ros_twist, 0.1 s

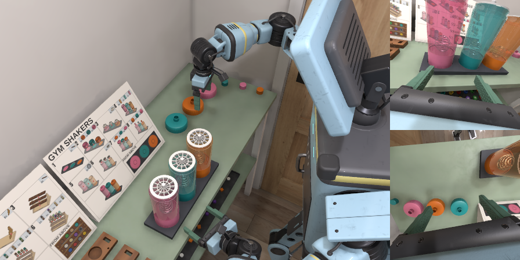R 456 -330 205, 0 0 -100, 16 99 0, 110. L 385 98 53, 81 -52 -25, -54 -84 0, 96. Base. Camera 281 651 1106, 14 -66 -74, -98 -20 0

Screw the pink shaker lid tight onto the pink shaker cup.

right_twist: {linear: {x: 0.032, y: -0.247, z: -0.130}, angular: {x: 0.00, y: 0.01, z: 0.59}}
right_gripper: {position: 0.110}
left_twist: {linear: {x: 0.082, y: 0.063, z: -0.006}, angular: {x: 0.00, y: 0.00, z: 0.00}}
left_gripper: {position: 0.096}
cmd_vel: {linear: {x: 0.000, y: 0.000}, angular: {z: 0.00}}
